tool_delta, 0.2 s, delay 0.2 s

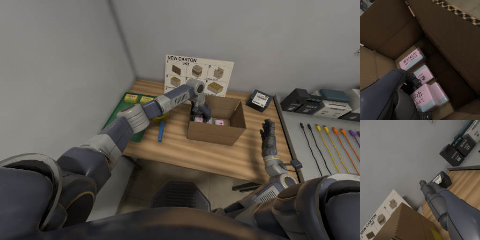R 348 502 285, -64 0 77, 77 0 64, 29, tips 55 104 75, 26 143 96, 5 153 102, -18 145 97, -40 123 85. L 114 604 408, -29 96 2, -95 -29 14, 47, tips 16 -13 125, 22 -75 126, 4 -75 125, -13 -76 121, -27 -70 109. Base. Head 3 56. Camera 1434, 0 83 56, 100 0 0

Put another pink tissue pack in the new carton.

R500500500500500500499t500500500i500500501m500500500r500500500l500500500 L501500503499501500500t500502500i500499500m500499500r500499500l500499500 B500500500
